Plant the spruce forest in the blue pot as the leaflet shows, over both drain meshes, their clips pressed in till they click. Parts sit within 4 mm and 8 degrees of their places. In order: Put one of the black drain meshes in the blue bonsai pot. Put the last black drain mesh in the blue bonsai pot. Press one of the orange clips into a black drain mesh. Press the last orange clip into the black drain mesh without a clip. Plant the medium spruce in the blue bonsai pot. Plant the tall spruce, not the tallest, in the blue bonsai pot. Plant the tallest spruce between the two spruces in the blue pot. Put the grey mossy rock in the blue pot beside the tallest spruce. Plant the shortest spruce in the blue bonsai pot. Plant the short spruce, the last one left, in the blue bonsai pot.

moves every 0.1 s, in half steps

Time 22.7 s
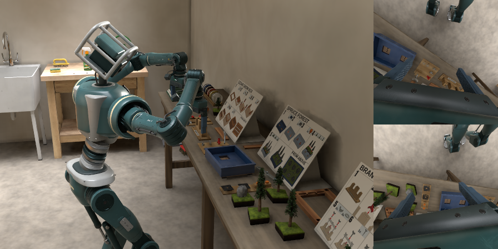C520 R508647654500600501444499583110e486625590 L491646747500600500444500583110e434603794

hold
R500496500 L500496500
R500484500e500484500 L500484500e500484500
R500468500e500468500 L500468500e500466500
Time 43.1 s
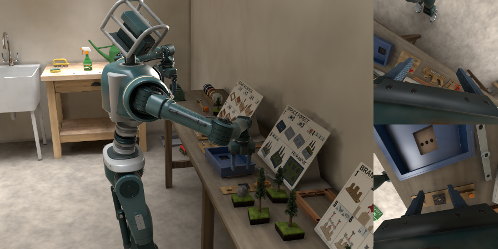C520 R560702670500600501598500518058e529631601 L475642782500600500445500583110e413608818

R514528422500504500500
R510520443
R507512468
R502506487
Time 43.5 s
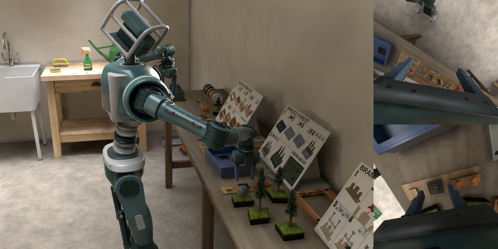C520 R563707654500600501599500516058e525631593 L475642782500600500445500583110e413608818

R500502496
hold
hold
R502514499
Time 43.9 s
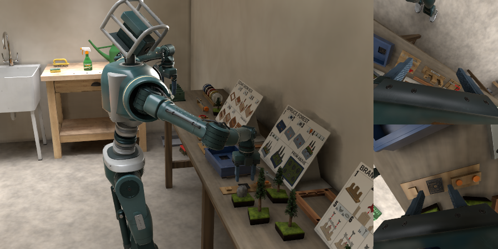C520 R563707654500600501599500516058e525631593 L475642782500600500445500583110e413608818

R501530497
R501538497
R502532499
R500520500
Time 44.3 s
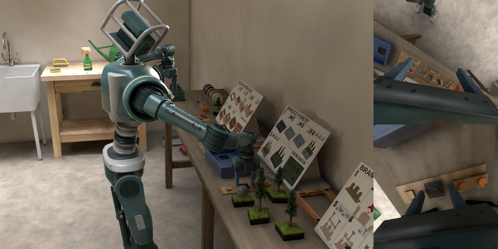C520 R564714653500600500599500516058e524634594 L475642782500600500445500583110e413608818

hold
hold
R500500500500500500472
hold
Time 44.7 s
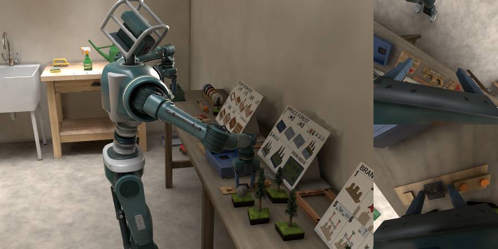C520 R563715653500600500599500516053e524634594 L475642782500600500445500583110e413608818

hold
hold
R500496500
R499478503
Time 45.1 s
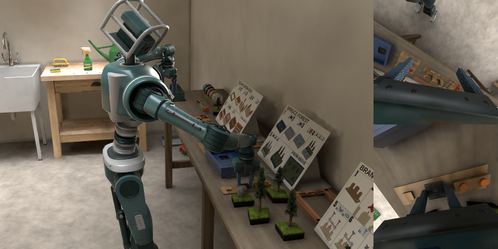C520 R563715653500600500599500516043e524634594 L475642782500600500445500583110e413608818

R500454507
R497436530
R490432554500496500500
R485442581500494500500
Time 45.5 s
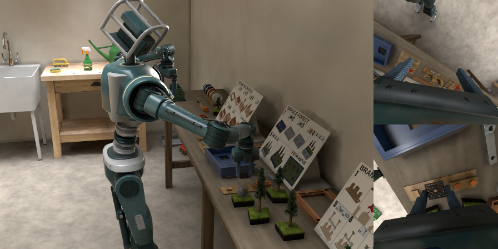C520 R563703660500600501599500517043e526631595 L475642782500600500445500583110e413608818

R483460593498494501500
R479480603500494500500
R479496603500492500500
R482512599500492500500
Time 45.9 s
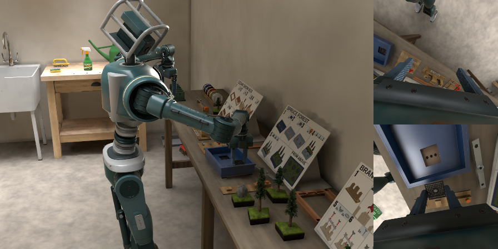C520 R559697680500600500598500522043e533632610 L475642782500600500445500583110e413608818

R487520593500492500500
R490520573502494499500
R494516550502496499500
R498508524
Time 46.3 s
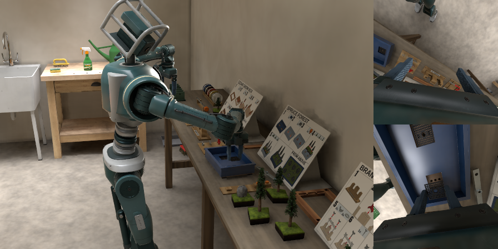C520 R556701695500600500597500526043e535635625 L475642782500600500445500583110e413608818

hold
hold
hold
R499518498
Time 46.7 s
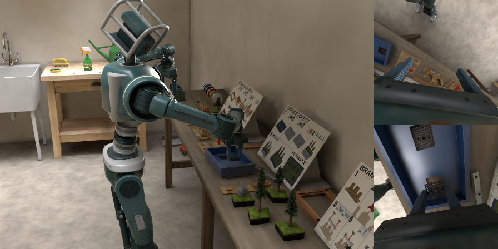C520 R556702697500600501596500526043e535635626 L475642782500600500445500583110e413608818

R499536498
R499544498
R500540500
R500530500
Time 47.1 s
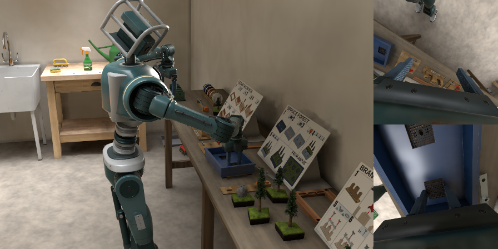C520 R556710697500600501596500526043e534638627 L475642782500600500445500583110e413608818

R500520500
R500510500
hold
R500500500
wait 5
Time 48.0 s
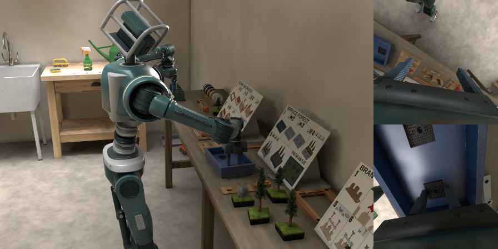C520 R556712697500600501596500526043e533639627 L475642782500600500445500583110e413608818

R500500500500498500514
R500500500500498500511
hold
hold
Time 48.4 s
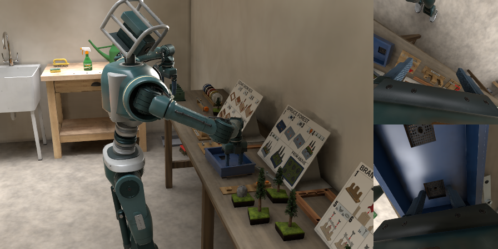C520 R556712697500600501596500527054e533639627 L475642782500600500445500583110e413608818

R500486500
R499464498
R505444485500502500476
R517436462
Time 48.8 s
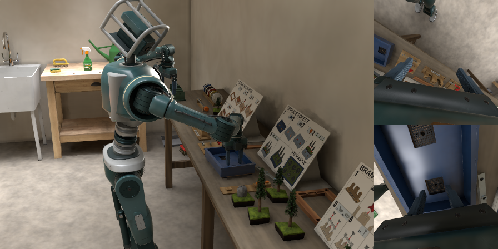C520 R556706696500600501596500527045e534636625 L475642782500600500445500583110e413608818

R533448434500504500500
R542472413500506500500
R547502403498508501500
R549528402498508501500
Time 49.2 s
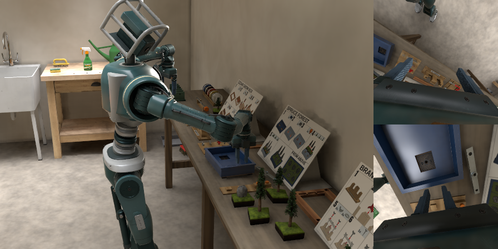C520 R565699679500600501597500523030e533632612 L475642782500600500445500583110e413608818

R552538407500506500500
R557532411500504500500
R553520425500504500500
R542510445
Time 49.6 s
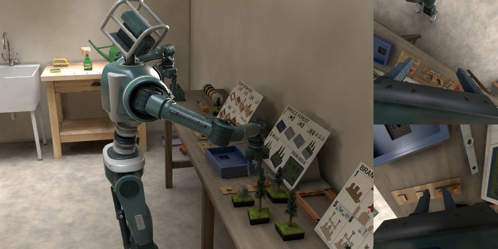C520 R576706660500600500598500519030e530632603 L475642782500600500445500583110e413608818

R527504468
hold
R502500496
hold
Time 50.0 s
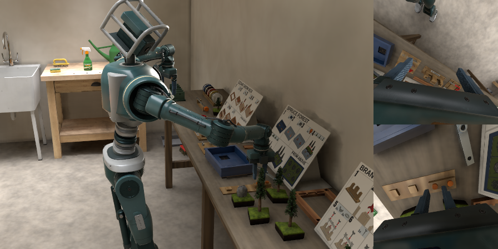C520 R579706656500600500598500519030e529632603 L475642782500600500445500583110e413608818

hold
R499514503
R499528503
R498534501
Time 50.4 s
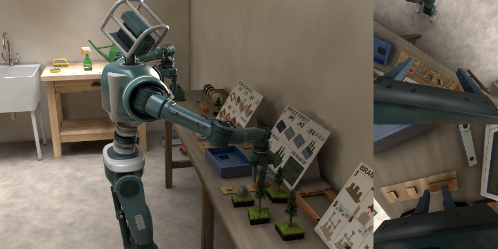C520 R579710656500600500598500519030e529633603 L475642782500600500445500583110e413608818

R500528500
R500518500
hold
hold
R500500500500500500470
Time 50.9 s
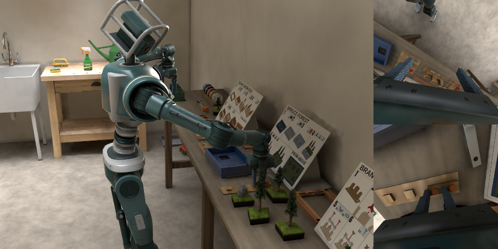C520 R579713656500600500598500519030e529635604 L475642782500600500445500583110e413608818

hold
hold
hold
hold
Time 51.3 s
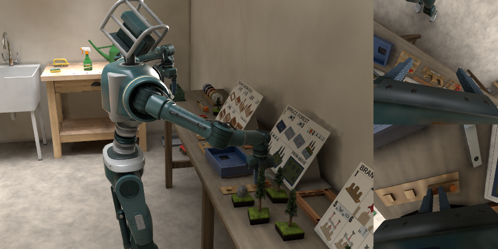C520 R579713656500600500598500519014e529635604 L475642782500600500445500583110e413608818

hold
R502496499
R502478499
R500456504
R493438520
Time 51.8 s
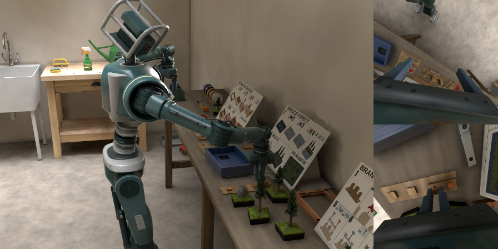C520 R579708656500600500598500519014e529633603 L475642782500600500445500583110e413608818

R482436541500498500500
R472448567e517478525
R466464587500496500500
R460478598
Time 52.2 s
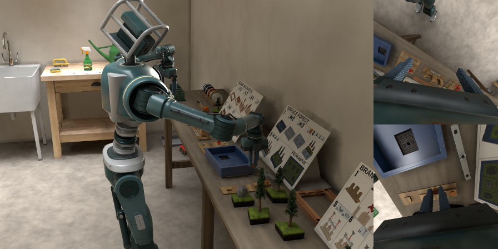C520 R573697672500600501598499521014e533629608 L475642782500600500445500583110e413608818

R458486599500496500500
R458494599500496500500
R456500595500496500500
R453510595
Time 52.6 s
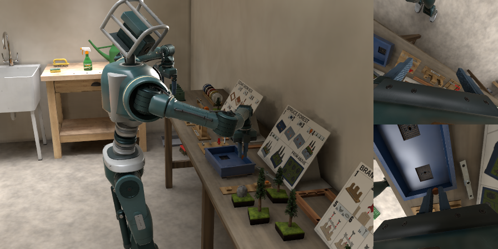C520 R564696693500600500597500523014e536630622 L475642782500600500445500583110e413608818

R453516595500496500500
R453520595
R453520595500496500500
R458522590
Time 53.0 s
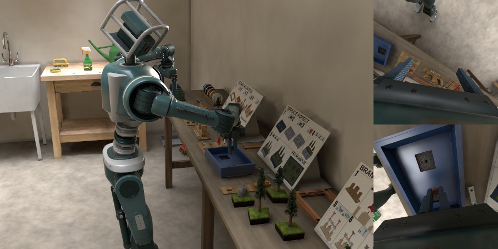C520 R554700713500600500597500526014e535634639 L475642782500600500445500583110e413608818

R462520585502498499500
R471516568502498499500
R481510546
R490506522
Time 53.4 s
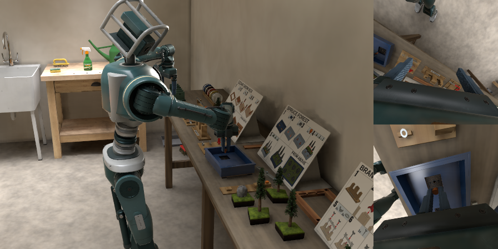C520 R549703725500600500596500527014e532636652 L475642782500600500445500583110e413608818

hold
R500500500
hold
R500502500
R500516500
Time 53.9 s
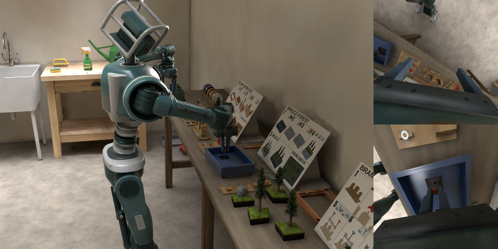C520 R548704726500600500596500527014e532636653 L475642782500600500445500583110e413608818

R498530501500498500500
R497536502
R498532501
R500526500
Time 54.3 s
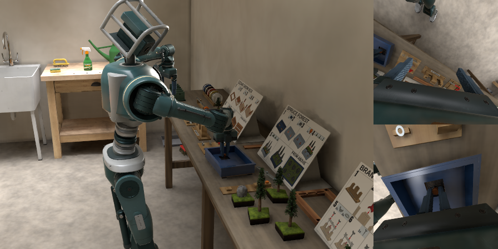C520 R548711726500600500596500528014e530639654 L475642782500600500445500583110e413608818

R500518500
R500516500
R500516500
R500516500
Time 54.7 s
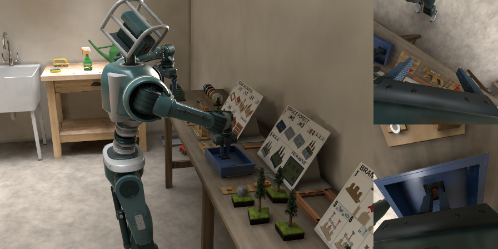C520 R548714726500600500596500528014e529640655 L475642782500600500445500583110e413608818

R500514500
R500510500
hold
R501504502
R501498502
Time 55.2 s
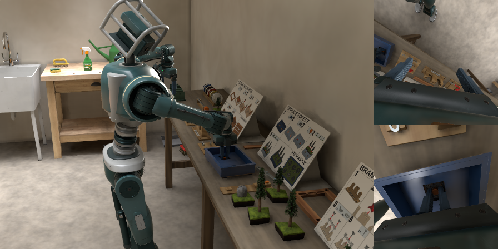C520 R548715726500600500596500528014e529641655 L475642782500600500445500583110e413608818

hold
hold
hold
R501498502500500500514
R501498502500500500507
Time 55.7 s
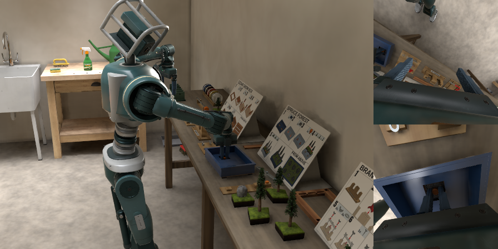C520 R548714726500600500596500528016e529641655 L475642782500600500445500583110e413608818

hold
hold
R500486500
R500464500
